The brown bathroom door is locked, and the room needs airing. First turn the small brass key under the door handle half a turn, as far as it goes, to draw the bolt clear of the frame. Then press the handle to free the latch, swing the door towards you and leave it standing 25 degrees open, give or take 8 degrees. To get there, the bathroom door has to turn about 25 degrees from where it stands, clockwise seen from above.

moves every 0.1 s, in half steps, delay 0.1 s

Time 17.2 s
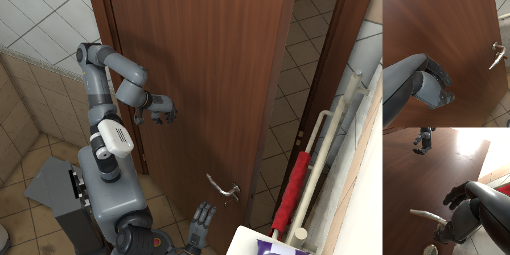C558 R502942426546519587505402519058t517509623i527584624m506584625r484584621e418928328 L466878489499600500406499466014t517469624i525438625m506438625r486438621e397858551

hold
hold
R500500500
hold
hold
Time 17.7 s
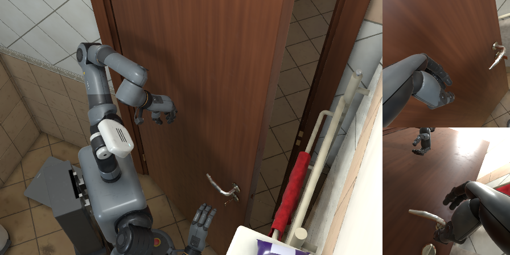C558 R502942426546519587505402519058t517509623i527584624m506584625r484584621e418927328 L466878489499600500406499466014t517469624i525438625m506438625r486438621e397858551

hold
hold
hold
hold
hold
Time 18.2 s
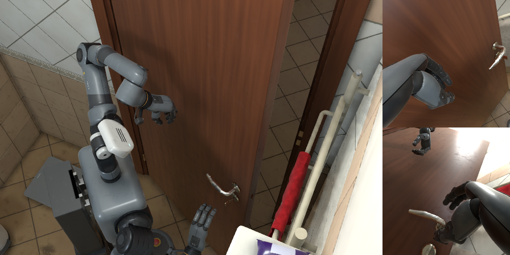C558 R502942426546519587505402519058t517509623i527584624m506584625r484584621e418927328 L466878489499600500406499466014t517469624i525438625m506438625r486438621e397858551

done
